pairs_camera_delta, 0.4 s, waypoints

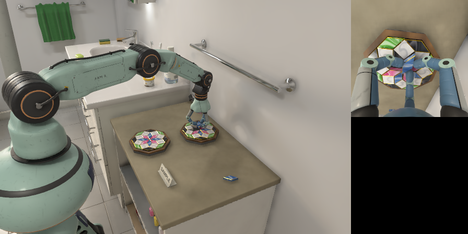R 121 40 1309, 1 86 50, 100 0 -1, 21, tips 0 -21 132, 14 9 132, -15 9 132. Base. Camera 732, -1 -86 -51

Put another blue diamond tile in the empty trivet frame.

position x=+2 y=+5 z=+3 rotation rx=+0.0 ry=-0.4 rz=-0.3 grip=-15 thumb thumb_x=+0 thumb_y=+7 thumb_z=-4 index index_x=-1 index_y=-6 index_z=-3 middle middle_x=+2 middle_y=-6 middle_z=-3 | base forward=+0 left=+0 turn_left=+0.0
